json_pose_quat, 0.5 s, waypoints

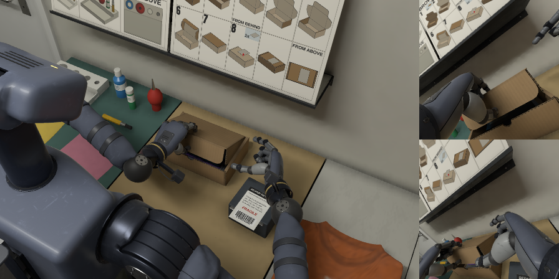R 521 -164 173, 18 94 -29, 98 -14 15, 58, tips 15 -3 124, 15 96 125, 6 44 74, -10 40 66, -21 39 59. L 525 15 126, 64 -6 -76, -77 -1 -64, 25, tips 15 -19 124, 15 -75 126, 6 -43 74, -10 -40 66, -21 -39 59. Base. Camera -189 -482 1135, 56 34 -76, 50 -87 -2
{"right": {"position": [0.521, -0.164, 0.173], "rotation": [0.340, -0.576, -0.560, -0.488], "gripper": 0.058, "thumb": [0.015, -0.003, 0.124], "index": [0.015, 0.096, 0.125], "middle": [0.006, 0.044, 0.074], "ring": [-0.010, 0.040, 0.066], "little": [-0.021, 0.039, 0.059]}, "left": {"position": [0.525, 0.015, 0.126], "rotation": [0.219, -0.661, 0.667, -0.265], "gripper": 0.025, "thumb": [0.015, -0.019, 0.124], "index": [0.015, -0.075, 0.126], "middle": [0.006, -0.043, 0.074], "ring": [-0.010, -0.040, 0.066], "little": [-0.021, -0.039, 0.059]}, "base": [0.000, 0.000, 0.000]}

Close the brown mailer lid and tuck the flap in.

{"right": {"position": [0.522, -0.164, 0.172], "rotation": [0.340, -0.577, -0.560, -0.488], "thumb": [0.015, -0.002, 0.124], "index": [0.015, 0.096, 0.126], "ring": [-0.010, 0.041, 0.066]}, "left": {"position": [0.523, 0.015, 0.113], "rotation": [0.243, -0.654, 0.657, -0.286], "gripper": 0.023, "thumb": [0.014, -0.020, 0.124], "index": [0.015, -0.073, 0.125], "middle": [0.006, -0.044, 0.074], "ring": [-0.010, -0.040, 0.065]}}
